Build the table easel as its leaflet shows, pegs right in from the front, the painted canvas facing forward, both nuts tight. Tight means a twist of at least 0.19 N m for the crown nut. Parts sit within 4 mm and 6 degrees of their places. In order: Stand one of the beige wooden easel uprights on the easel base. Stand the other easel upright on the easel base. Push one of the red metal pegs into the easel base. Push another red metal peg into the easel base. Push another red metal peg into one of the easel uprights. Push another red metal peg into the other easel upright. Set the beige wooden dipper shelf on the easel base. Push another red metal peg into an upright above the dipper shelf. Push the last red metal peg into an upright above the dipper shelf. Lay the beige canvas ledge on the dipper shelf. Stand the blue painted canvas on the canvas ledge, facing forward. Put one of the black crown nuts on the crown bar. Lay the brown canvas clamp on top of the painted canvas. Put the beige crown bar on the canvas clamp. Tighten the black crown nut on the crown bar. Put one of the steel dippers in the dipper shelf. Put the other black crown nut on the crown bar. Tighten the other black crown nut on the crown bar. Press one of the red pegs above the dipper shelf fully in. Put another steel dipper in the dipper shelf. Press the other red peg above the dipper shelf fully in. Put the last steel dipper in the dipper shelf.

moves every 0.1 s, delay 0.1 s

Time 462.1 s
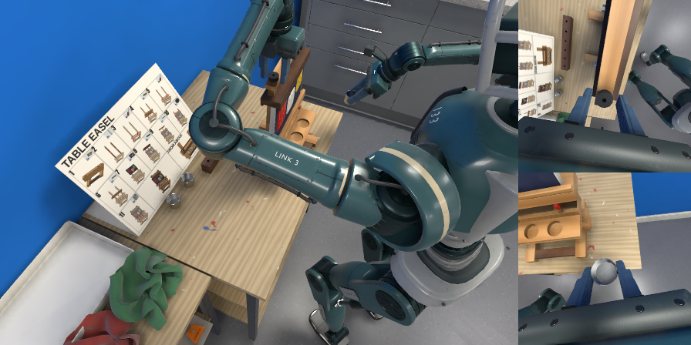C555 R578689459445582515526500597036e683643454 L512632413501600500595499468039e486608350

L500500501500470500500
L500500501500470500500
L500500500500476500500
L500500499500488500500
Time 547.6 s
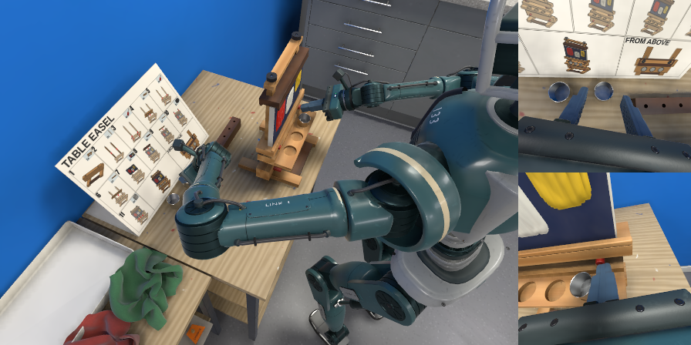C555 R539694452415547522525499597000e660666449 L452711400454582534559500581052e480630316

hold
R500500500
hold
hold
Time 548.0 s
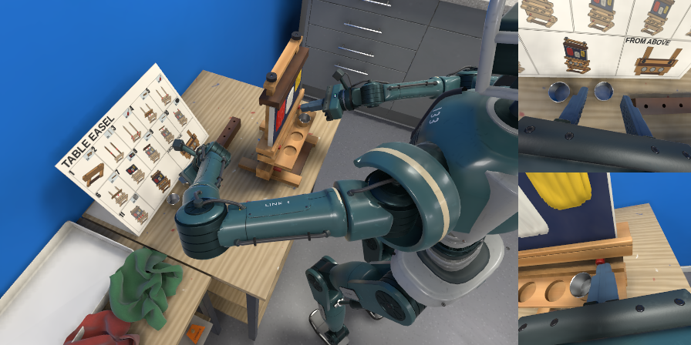C555 R539694452415547522525499597000e660666449 L452711400454582534559500581052e480630316

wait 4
R499500500
hold
R498500500
hold
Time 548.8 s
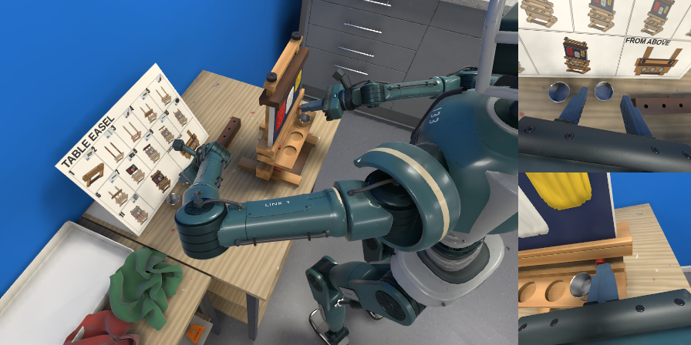C555 R539694452415547522525499597000e660666449 L452711400454582534559500581052e480630316

R498499500
hold
hold
R498499501
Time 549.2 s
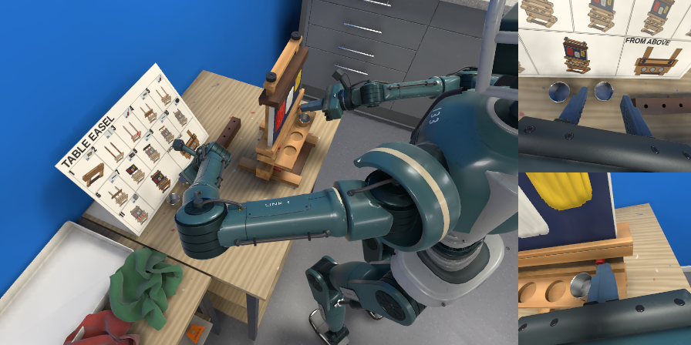C555 R539694452415547522525499597000e660666449 L452711400454582534559500581052e480630316

hold
hold
hold
R498499501
hold
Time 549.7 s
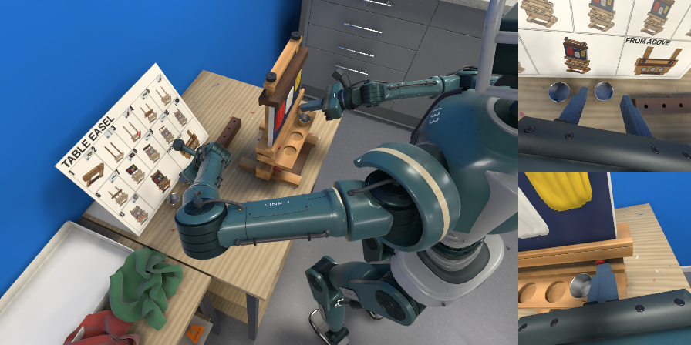C555 R539694452415547522525499597000e660666449 L452711400454582534559500581052e480630316

R497500501
R497500501
hold
hold
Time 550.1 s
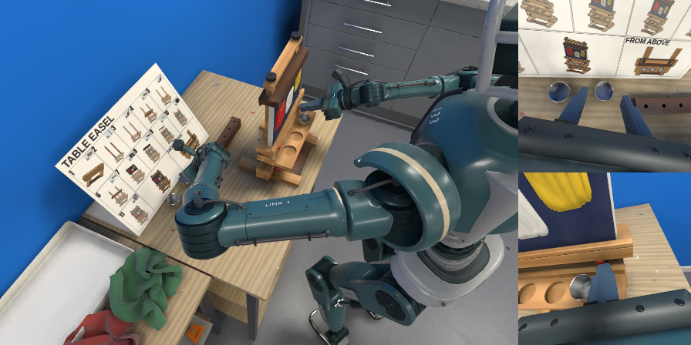C555 R538694452415547522525499597000e660666449 L452711400454582534559500581052e480630316

hold
hold
hold
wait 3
R500500500
